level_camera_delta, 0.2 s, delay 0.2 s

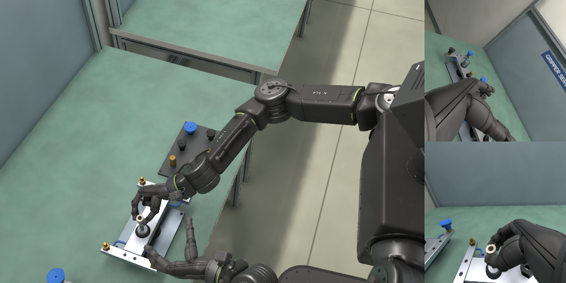R -170 990 520, -39 73 -56, -82 0 58, 13, tips 13 25 104, 20 50 106, 5 51 105, -8 35 48, -18 34 44. L -79 808 385, -43 6 90, 81 -41 42, 81, tips 13 10 103, 18 -89 104, 3 -89 105, -11 -90 102, -24 -88 86. Base. Camera 1942, 1 79 61, 100 -1 0

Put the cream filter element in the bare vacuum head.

R499503501500500500488t500509498i499495499m500496498r500500500l500500500 L500500500500500500500 B500500500
